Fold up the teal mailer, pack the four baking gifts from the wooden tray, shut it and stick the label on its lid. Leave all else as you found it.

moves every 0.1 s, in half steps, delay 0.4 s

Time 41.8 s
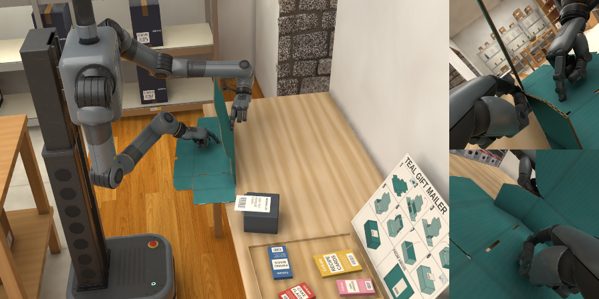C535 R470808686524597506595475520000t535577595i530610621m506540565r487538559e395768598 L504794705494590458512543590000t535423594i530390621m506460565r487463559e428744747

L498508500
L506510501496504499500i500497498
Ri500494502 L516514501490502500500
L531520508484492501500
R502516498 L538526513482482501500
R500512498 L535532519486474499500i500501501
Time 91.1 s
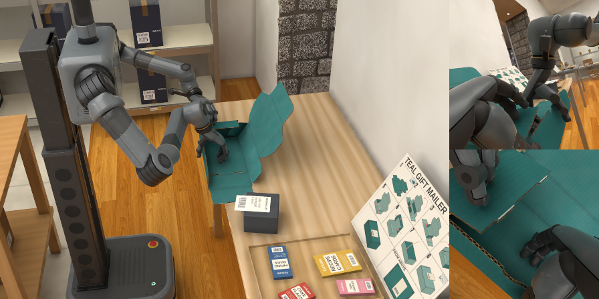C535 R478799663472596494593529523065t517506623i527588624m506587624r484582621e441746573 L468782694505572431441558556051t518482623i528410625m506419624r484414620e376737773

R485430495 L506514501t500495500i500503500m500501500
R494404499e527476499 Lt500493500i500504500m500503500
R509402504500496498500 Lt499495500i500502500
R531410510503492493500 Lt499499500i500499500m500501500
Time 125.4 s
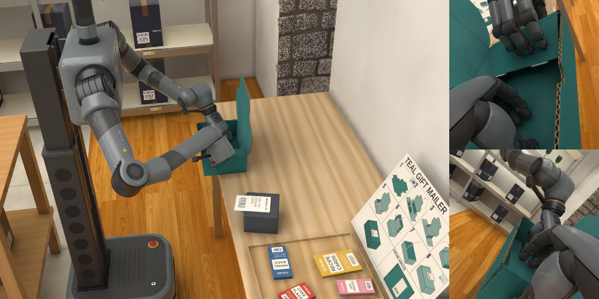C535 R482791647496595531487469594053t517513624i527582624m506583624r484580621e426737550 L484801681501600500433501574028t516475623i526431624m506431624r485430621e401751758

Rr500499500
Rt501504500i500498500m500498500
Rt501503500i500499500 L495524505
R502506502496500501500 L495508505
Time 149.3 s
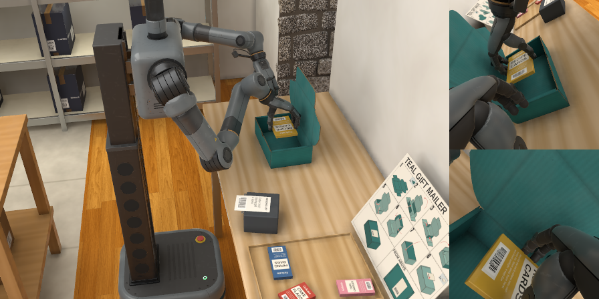C535 R549780685506599489598496520080t516498623i528594625m506595625r484590621e486761607 L531771732500600500453500588072t517498624i528409625m506409625r483409621e439721789

R498576498
R499590496
R499578496
R498558498e495502493
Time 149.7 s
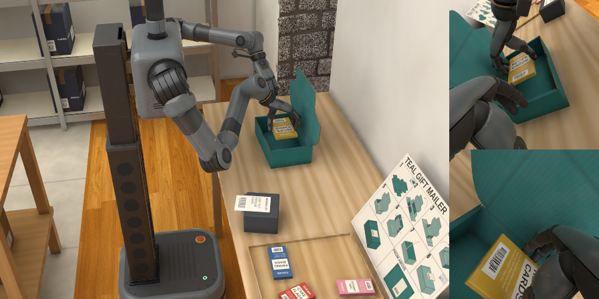C535 R549783685506599489598496520080t516498623i528594625m506595625r484590621e485761606 L531771732500600500453500588072t517498624i528409625m506409625r483409621e439721789

R500532500
R500512500500500500500t502516501i500490501m500495500
R500508500t501506501i500497501m500498500
Rt501500500i500501500m500501500r500501500
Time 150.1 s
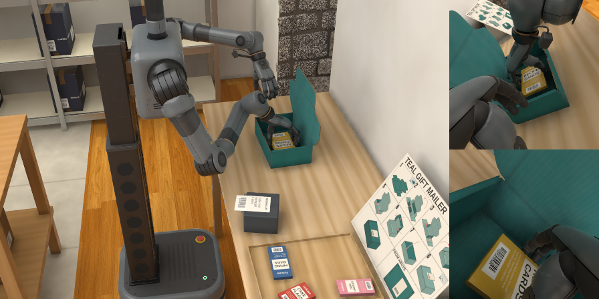C535 R549800684506599489598497520080t516498623i528594625m506595625r484590621e481763604 L531771732500600500453500588072t517498624i528409625m506409625r483409621e439721789

Rt500499500i500501500m500501500r500502500
Rt501498500i500502500m500502500r500503500
Rt501498500i500502500m500502500r500503500
Rt501494500i501506500m500506500r499506500
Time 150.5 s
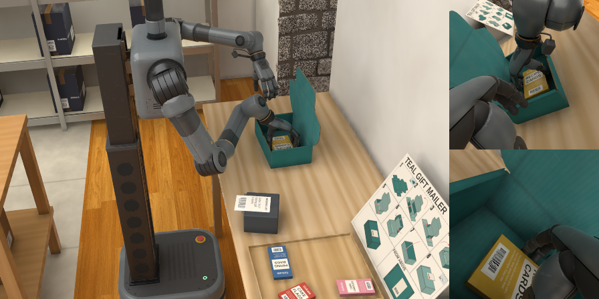C535 R549802684506599489598497520081t515498623i528595625m506595625r484590621e481762604 L530771732500600500453500588072t517498624i528409625m506409625r483409621e439721789

Rt502492499m500506500r499513500
R496506499500500500500t502492498r499510500
Rt503494498
hold
hold
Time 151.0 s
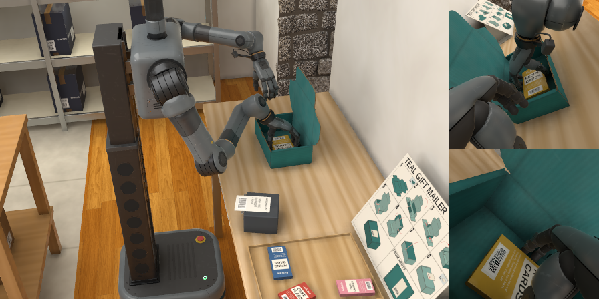C535 R549802684505599489598497520087t515496624i528600625m506599625r483594621e482762604 L530771732500600500453500588072t517498624i528409625m506409625r483409621e439721789

R498480498
R496454497t502500500
R496424497t500502501
R496408489t499503502m500499500r500499500
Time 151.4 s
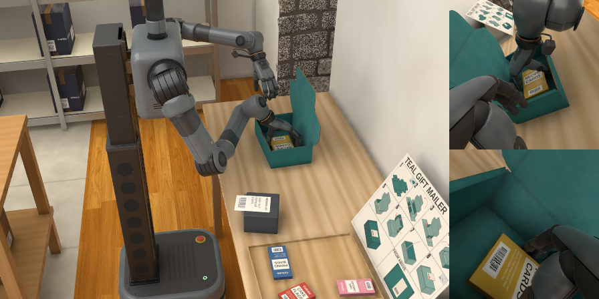C535 R549803684505599489598497520096t517488622i529603625m506604625r482604621e481762604 L531771732500600500453500588072t517498624i528409625m506409625r483409621e439721789

R497416465
R500436437500502500500t499503501i500499500r500498500e500494459
R504458413r500499500
R509472400498502500500i500499500m500499500r500499500
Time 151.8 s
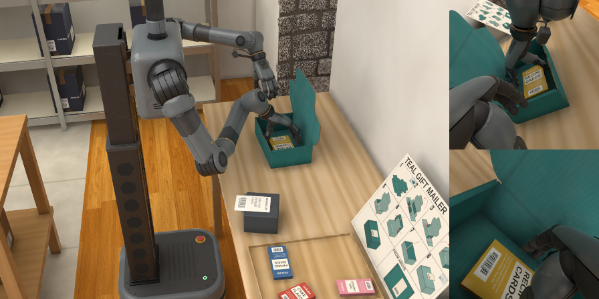C535 R548794684506599489598497520096t518488622i529603625m506604625r482604621e482762604 L531771732500600500453500588072t517498624i528409625m506409625r483409621e439721789

R512486392
R516496393500502500500t500501500i500499500m500498500r500499500
R518500394500504500500t500504501i500498501m500499500r500499500
R516500393t500501500i500499500m500499500r500498500e463478428
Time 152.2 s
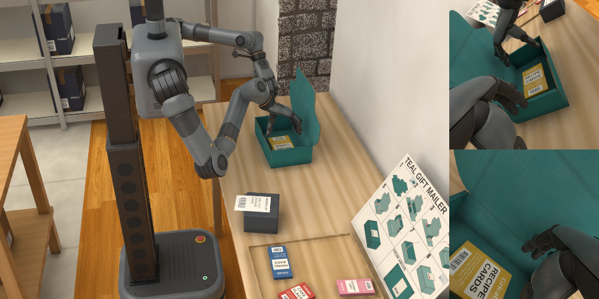C535 R548779672506599489598496519095t517491623i529601625m506603625r482602621e481761596 L531771732500600500453500588072t517498624i528409625m506409625r483409621e439721789

R514500393498502500500m500499500e463472430
R512500394t499500500m500498500
R504500395498502500500t500504501i500503499m500499500r500499500
R492500395t500508502i500502500m500499500r500499500
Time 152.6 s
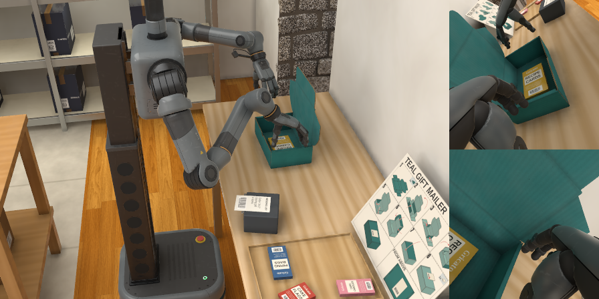C535 R552777649505599489598496517092t517493624i528601625m506601625r483602621e473759580 L531771732500600500453500588072t517498624i528409625m506409625r483409621e439721789

R483500395500504500500t500501500i500503498m500499500r500499500
R480500394t500502500i500503499r500499500
R477502396t500497499i500503499m500499500r500499500
R477500396498502498500t500499500i500501500r500498500
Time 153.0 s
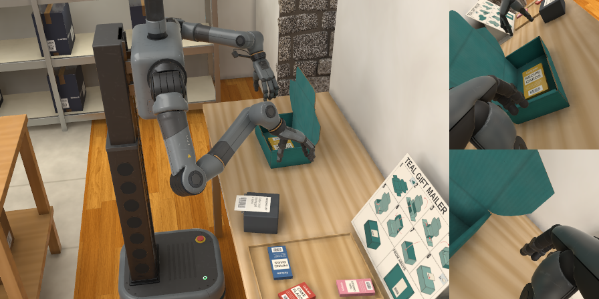C535 R554777625505599489599497516087t517494624i528596626m506600625r483600621e464753566 L531771732500600500453500588072t517498624i528409625m506409625r483409621e439721789

R477500396t500505501i500496501m500498500
R478500394498504500500t500500499i500497500e437452476
R480500394t500501500i500499500m500499500r500499500e443454481
R480502394t500497499i500502499m500499500r500499500
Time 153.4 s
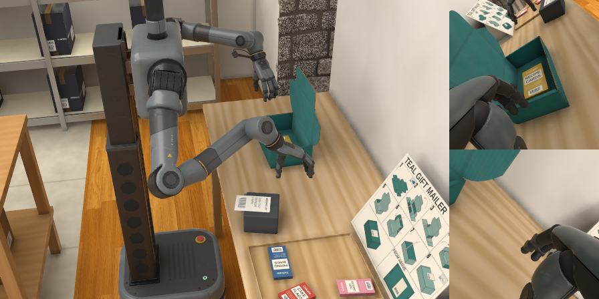C535 R550777602505599489599497515085t517498624i528600625m506599625r483599621e448745556 L530771732500600500453500588072t517498624i528409625m506409625r483409621e439721789

R478502394500502500500t500499500
R478500394t500505500i500499500m500498500r500498500
R479504396498504500500t500500499i500499500
R479510396t500499500m500499500
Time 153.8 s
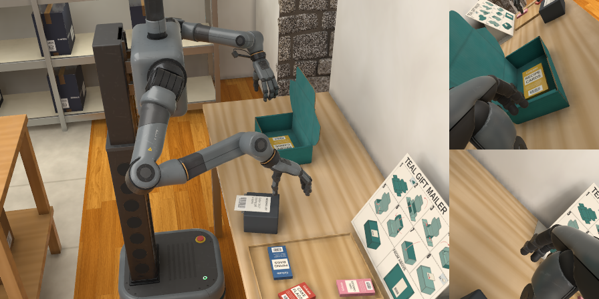C535 R545777580506599489599496513082t517498624i528597626m506597625r483597621e434735550 L530771732500600500453500588072t517498624i528409625m506409625r483409621e439721789

R479520396t500506501i500495501m500497500
R480528401500502500500t500501500i500497500m500499500r500499500
R480530411500504500500t500503500i501500500
R484526426t500497499i500502499
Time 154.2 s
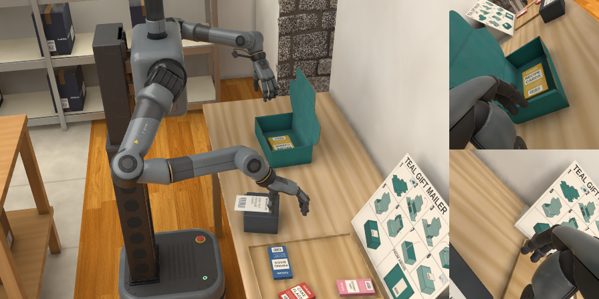C535 R540778557506599489599495511080t517500624i528597625m506596625r483595621e424727549 L530771732500600500453500588072t517498624i528409625m506409625r483409621e439721789

R490516455t500499500i500501500m500499500
R497506483t500506500i500496500m500497500
Rt500499500i500498500m500500499
R500500500m500501500
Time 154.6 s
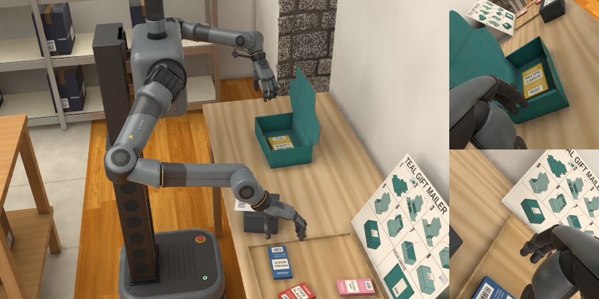C535 R536783535506599489599495510076t517502624i528594625m506594625r483594621e422722548 L531771732500600500453500588072t517498624i528409625m506409625r483409621e439721789

hold
hold
R498522498t500501500i500499500m500498500r500498500
R499548496t500502500m500499500r500496500
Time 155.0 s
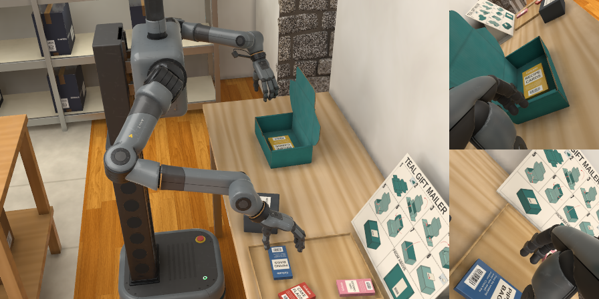C535 R535785529506599489599495509072t517504624i528593625m506593624r483594621e422721547 L531771732500600500453500588072t517498624i528409625m506409625r483409621e439721789

R499568494t500500499m500498500r500497500
R499574494t500501500
R499560496t500509501i500495500m500496500
R500536500t500502500i500501500m500499500
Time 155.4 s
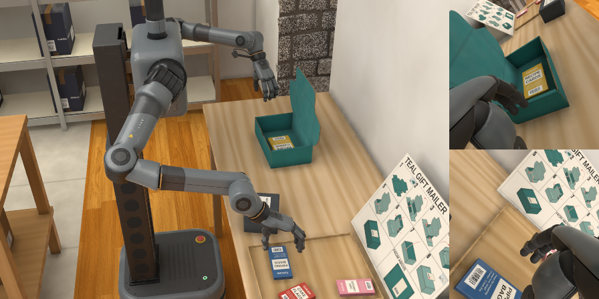C535 R535787529506599488599495509077t517500624i528593625m506594625r483594621e422722547 L530771732500600500453500588072t517498624i528409625m506409625r483409621e439721789

R498518502t500508500i500498500m500498500
Rt501515500i500495500m500497500r500496500
Rt503521499i499490500m500495499r500495500
Rt503522499i499490500m500494499r501495500
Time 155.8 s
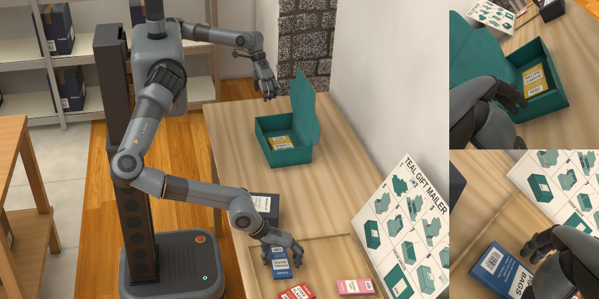C535 R535801528505599489599496509072t517503624i528591625m506591625r483591621e425728549 L531771732500600500453500588072t517498624i528409625m506409625r483409621e439721789

Rt503523499i499492500m500494500r500495500
Rt503523498i499492499m500493500r501493500
R504516499t503522498i499492499m500493500r501493500
Rt503522497i499491499m500494500r501494500
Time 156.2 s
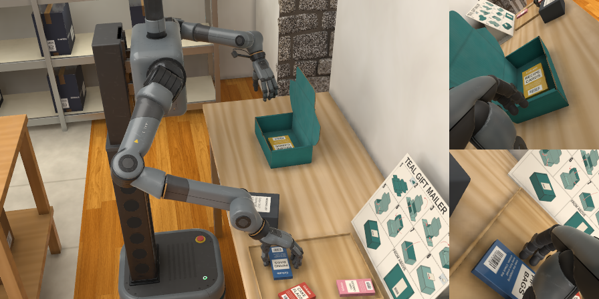C535 R534801528504599488600497509065t515505623i527585625m506587624r484588621e425728549 L530771733500600500453500588072t517498624i528409625m506409625r483409621e439721789

R504516499t504523497r500496500
R502516498i499491499m500494499r500497500
Rt504523497r500497500
R500516498i499490499m500493499
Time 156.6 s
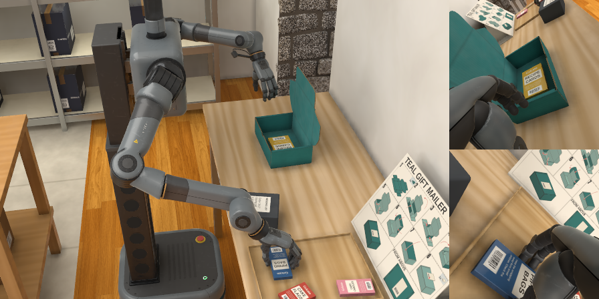C535 R534801528504599488600497509052t514512623i526579625m506581624r484580621e425728549 L530771733500600500453500588072t517498624i528409625m506409625r483409621e439721789

R500508498t504524497
R500492500
R500466508
R499434524
R508420544500498498500t502522496i499489498r500497500
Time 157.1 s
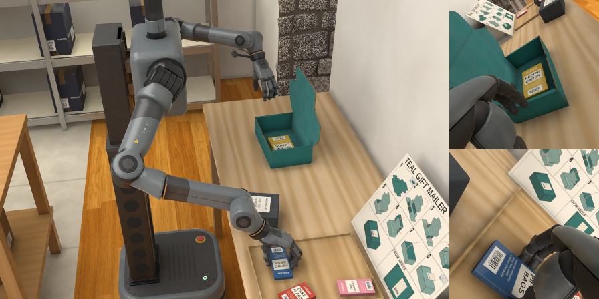C535 R534801528504599488600497509051t514512623i526579625m506580624r485576621e426728549 L530771733500600500453500588072t517498624i528409625m506409625r483409621e439721789

R525426562
R539440573500498500500
R544454578
R538470587500496500500
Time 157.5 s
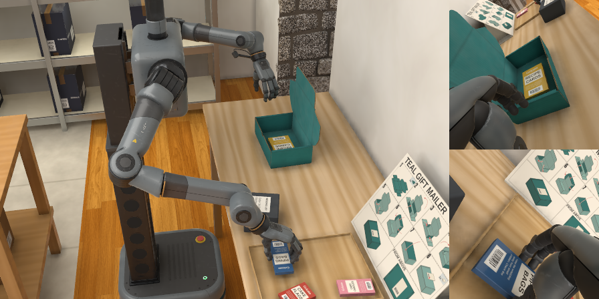C535 R535794530505599488599496509050t515514624i527580625m506580625r485576621e423726549 L531771732500600500453500588072t517498624i528409625m506409625r483409621e439721789

R528484599
R522492606502498500500
R520496606502498500500
R520498606
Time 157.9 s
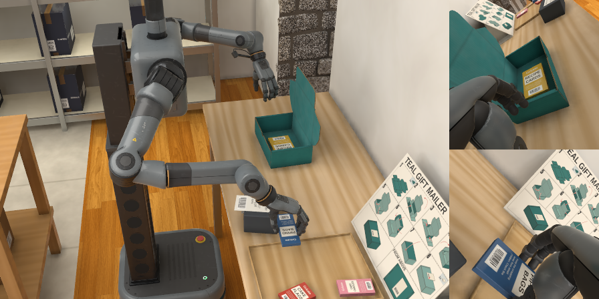C535 R542781545506599488599495511050t515514624i527580625m506580625r485576621e425726548 L531771732500600500453500588072t517498624i528409625m506409625r483409621e439721789

R520500606500496500500
R520498606t501522496r500497499
R518498605
R520498608502498498500
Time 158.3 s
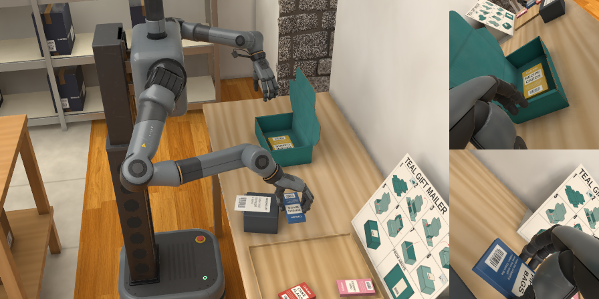C535 R547779567506599489599496512050t515514624i527580625m506580625r485576621e432733549 L530771732500600500453500588072t517498624i528409625m506409625r483409621e439721789

R520498606502496498500e566534525
R520498606
R518498605
R514498607502498500500
